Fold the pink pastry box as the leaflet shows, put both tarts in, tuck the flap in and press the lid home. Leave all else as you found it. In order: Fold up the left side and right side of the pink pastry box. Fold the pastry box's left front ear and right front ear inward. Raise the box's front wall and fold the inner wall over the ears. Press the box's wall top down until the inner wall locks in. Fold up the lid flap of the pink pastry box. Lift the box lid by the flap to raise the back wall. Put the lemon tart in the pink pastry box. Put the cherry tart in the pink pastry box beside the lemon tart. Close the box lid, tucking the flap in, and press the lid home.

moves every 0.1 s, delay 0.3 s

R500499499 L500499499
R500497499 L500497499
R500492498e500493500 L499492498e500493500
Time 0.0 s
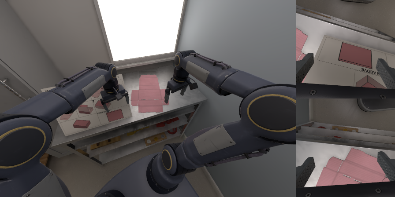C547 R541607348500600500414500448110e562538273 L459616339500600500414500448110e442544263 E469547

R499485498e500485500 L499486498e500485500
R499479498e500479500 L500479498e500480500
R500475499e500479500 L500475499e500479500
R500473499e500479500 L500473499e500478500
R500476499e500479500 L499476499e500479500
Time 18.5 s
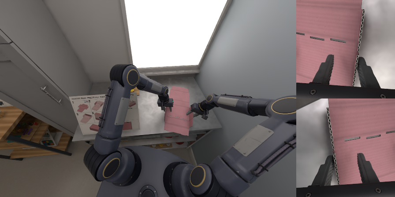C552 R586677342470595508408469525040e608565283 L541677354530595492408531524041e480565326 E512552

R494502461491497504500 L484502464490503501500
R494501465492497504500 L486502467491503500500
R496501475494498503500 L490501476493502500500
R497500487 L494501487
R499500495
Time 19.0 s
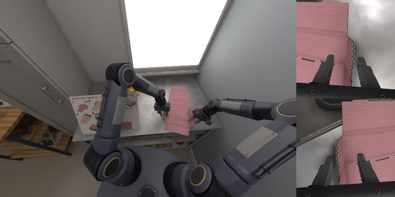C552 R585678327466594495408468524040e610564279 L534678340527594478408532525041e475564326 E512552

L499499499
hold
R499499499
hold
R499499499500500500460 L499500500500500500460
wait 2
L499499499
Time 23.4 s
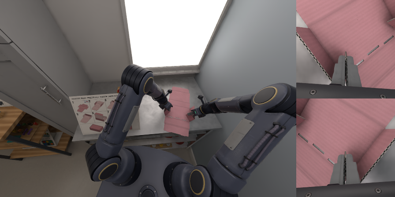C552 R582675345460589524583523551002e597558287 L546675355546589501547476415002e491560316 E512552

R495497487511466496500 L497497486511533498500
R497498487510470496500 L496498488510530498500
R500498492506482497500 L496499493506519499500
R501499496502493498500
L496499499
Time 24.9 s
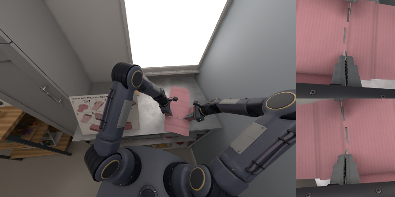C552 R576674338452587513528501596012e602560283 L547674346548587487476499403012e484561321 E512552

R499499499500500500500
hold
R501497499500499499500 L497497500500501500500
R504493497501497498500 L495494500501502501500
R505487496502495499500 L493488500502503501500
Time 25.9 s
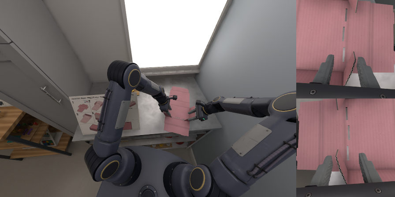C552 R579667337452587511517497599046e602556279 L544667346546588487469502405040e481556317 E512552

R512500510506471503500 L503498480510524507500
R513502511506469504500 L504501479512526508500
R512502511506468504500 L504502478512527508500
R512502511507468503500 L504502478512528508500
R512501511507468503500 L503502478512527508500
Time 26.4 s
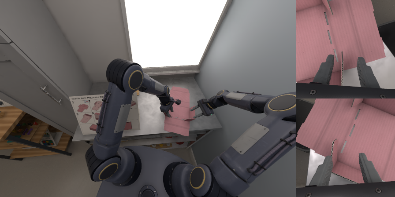C552 R586665341447584495469486594046e606564285 L545664337532594487436511424040e486552309 E512552

R513501511507468503500 L501504478512526508500
R513502511506469503500 L495509477511526507500
R513502511506470503500 L490514476510527507500
R510504511506472503500 L485518475510528507500
R507507509505477502500 L482520474510527506500
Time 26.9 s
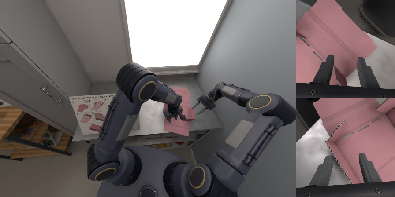C552 R593666348450583474423473558046e607578296 L546667326513599497406511468040e496549298 E512552

R500513506503485501500 L482521475509525506500
R493519504502492501500 L484522478508523506500
R488523502501496500500 L488521484506516504500
R487523501 L493518491504509502500
R488519500 L496514495
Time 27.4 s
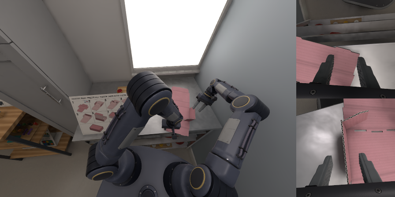C552 R596672352458583463409466525046e605589304 L538678313503599511402501518040e505550287 E512552

R492512500 L498509498500501500500
R495505500 L499504499
L499501499500500500500
hold
hold
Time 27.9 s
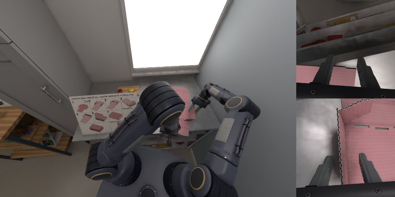C552 R591681353459584463409466524046e603593306 L536685311502599514403498526040e511554285 E512552

hold
hold
hold
L499500500
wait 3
R499499499500500500460 L498499499500500500540
R499499499500500500460 L498499499500500500540
R499499499500500500460 L499499499500500500540
R499499499500500500460 L499500499500500500540
L499500499500500500540
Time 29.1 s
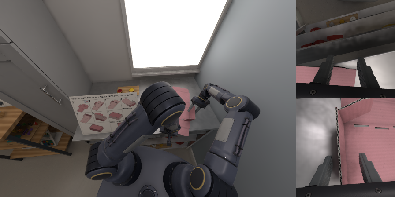C552 R591681353459583463409466524046e603593306 L536685311502599514403498526040e511554285 E512552

L499499500500500500540
L499499500500500499537
hold
hold
hold
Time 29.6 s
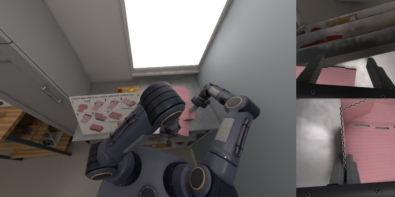C552 R591681353459583463409466524003e603593306 L536685311502599514403498526080e511554285 E512552

hold
hold
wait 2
R499497500498500500500 L499500500501500500500
R499496500496500501500 L500500501502500500500
R499496500496500501500 L501500505504500499500
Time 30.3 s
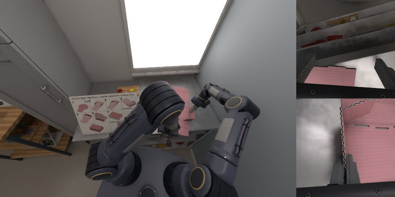C552 R591681353459583463409466524002e603593306 L536685311502599513403499526104e510554285 E512552

R499497500497500501500 L502499508504500499500
L501499509504500499500
L502498509503500499500
L501494507502500499500
L501489507503500499500
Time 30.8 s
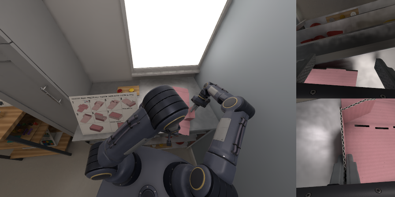C552 R591680353457581459410466526002e602597308 L537685314503598519403498526104e513555282 E512552

R497500497501499500500 L502485507503500499500
R497501496502499500500 L503482508503499498500
R497501495501499500500 L504481512504499498500
R496502495501499500500 L504482514505499498500
L504484518503499495500
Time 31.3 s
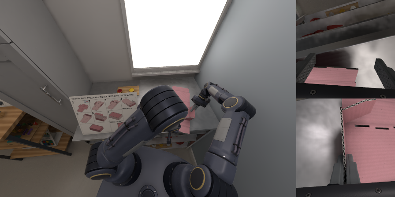C552 R592680354458583462409466526002e603595307 L537680317504597523404498527103e510552280 E512552

R497501496501498501500 L503489518501499492500
L501494513501498494500
R498500497500498500500
hold
hold
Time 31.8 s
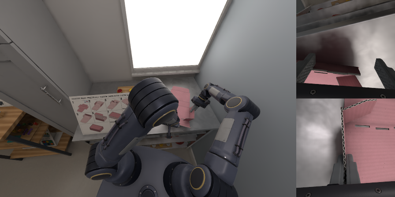C552 R592681353458583464410466526002e604594306 L539673324512596526404505527104e504548282 E512552

L500498509499500495500
L501496517497500490500
L499495524494502488500
L496495528492505488500
L493498529491507487500
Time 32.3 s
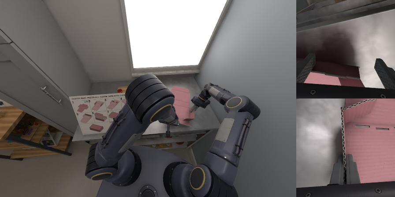C552 R591681353458583464410466526002e604593306 L540672328519595525404512527104e500548289 E512552

L491499527492508487500
L490500526493509489500
L492499525495510490500
L497498523496509493500
R500500498500498498500 L502499521498508496500e481522519
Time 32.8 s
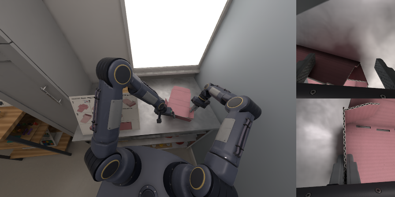C552 R591681353458583464410465526003e604593306 L537671341542591506414537536104e469556320 E512552

R499499498499498494500 L510499515500505500500e503512510
R498499498497498489500 L516500509501502502500e515506504
R497499499497499486500 L520500505501499503500e525502500
R496499500497499484500 L522499502500497504500
R497499500497498486500 L521498501499494504500
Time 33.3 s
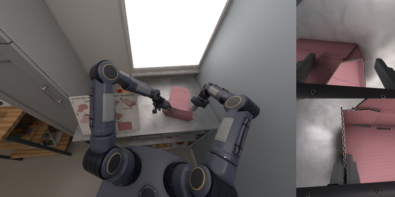C552 R591680353467586461406476526002e601591307 L541671351546589498421542546104e461565329 E512552

R496499499498498490500 L517499500499493504500
R497500499498498492500 L512500501500494504500
R497500499499498493500 L507501501500496503500
L504500501
hold
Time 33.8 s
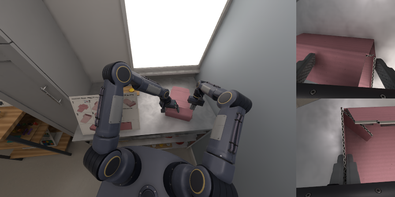C552 R590680353483588456404495527002e593589311 L550671351540592499416537539104e474564326 E512552

hold
L501500500
hold
L501500500
L502501501500498501500
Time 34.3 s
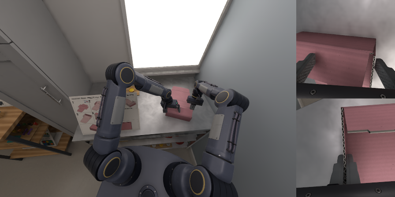C552 R590680353487589456404499527002e592588312 L551671351539592500415536538104e475564326 E512552

L504503502498495503500
L506505504497493504500
L506507504496493505500
L505509503495494506500
L503510503496496507500
L503511503497498507500
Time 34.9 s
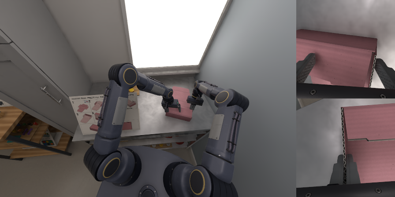C552 R590680353487589456404499527002e592588312 L552672352534594499411533531104e481565326 E512552

L501510502498499507500
L499511499500500507500
L497511496501500506500
L496511494501500505500
L495511491502500506500
